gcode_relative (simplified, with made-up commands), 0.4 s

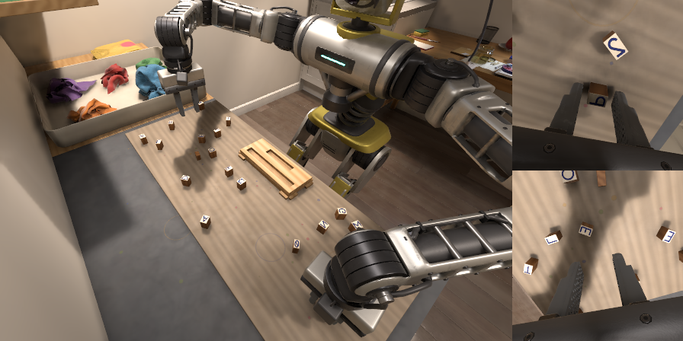R 414 -250 126, 0 0 -100, 99 -13 0, 35. L 468 348 36, 0 0 -100, -11 99 0, 35. Base. Camera 640 348 513, -43 -53 -73, -78 62 2

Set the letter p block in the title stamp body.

T2 G91 G1 X0.0 Y0.0 Z-0.3 A0.0 B0.0 C0.0 S0.7
